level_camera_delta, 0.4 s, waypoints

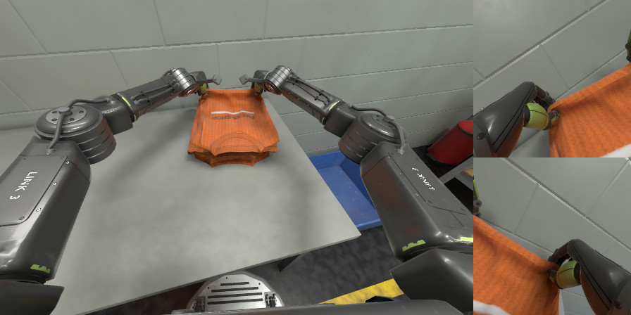R 78 357 691, -15 89 42, -5 -43 90, 1, tips 13 42 122, 23 57 126, 3 59 126, -13 52 122, -28 52 109. L -130 357 684, 12 89 44, 4 44 -90, 0, tips 20 -43 123, 21 -59 127, 4 -52 125, -13 -48 121, -27 -50 109. Base. Head -3 48. Camera 1283, 0 75 67, 100 0 0

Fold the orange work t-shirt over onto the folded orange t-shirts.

R500523518504501501499t507531482i497478490m501487494r500499500l500500500 L499521518505500500500t500468482i498525489m501509495r500498500l499499500 B500500500
